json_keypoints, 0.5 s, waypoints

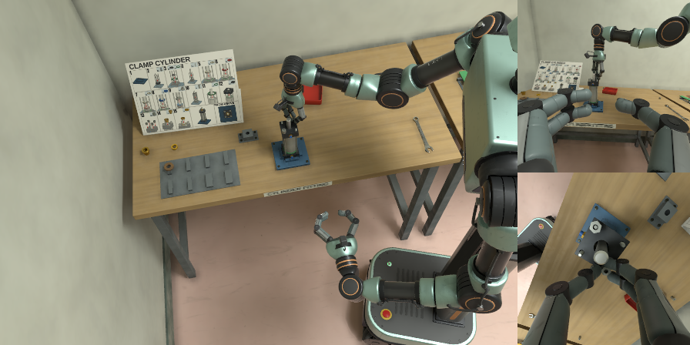R 603 -278 1044, 0 0 -100, 83 -56 0, 4, tips 0 -12 146, 12 7 147, -12 12 147. L 422 94 1080, 37 -92 11, -93 -37 0, 29, tips 0 24 129, 12 -23 131, -12 -23 131. Base. Camera 395 754 2317, 19 -52 -84, -97 -21 -9
{"right": {"points": [603.2, -277.5, 1163.9, 593.3, -271.2, 1043.9, 613.5, -284.8, 1044.0], "thumb": [0.0, -11.8, 146.0], "index": [11.5, 7.1, 146.8], "middle": [-11.5, 12.2, 146.6]}, "left": {"points": [377.7, 205.3, 1067.7, 398.9, 85.3, 1080.5, 444.7, 103.5, 1080.4], "thumb": [0.0, 23.5, 129.2], "index": [11.5, -23.0, 130.6], "middle": [-11.5, -22.7, 130.5]}, "base": [0.0, 0.0, 0.000]}

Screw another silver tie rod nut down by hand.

{"right": {"points": [604.8, -276.9, 1163.5, 601.9, -267.8, 1043.5, 607.5, -287.0, 1043.5], "thumb": [0.0, -2.5, 141.9], "index": [11.5, 2.6, 143.8], "middle": [-11.5, 4.8, 143.8]}, "left": {"points": [377.7, 205.2, 1067.7, 399.0, 85.3, 1080.5, 444.5, 103.4, 1080.4], "thumb": [0.0, 23.6, 129.2], "index": [11.5, -22.4, 130.8], "middle": [-11.5, -22.6, 130.1]}}
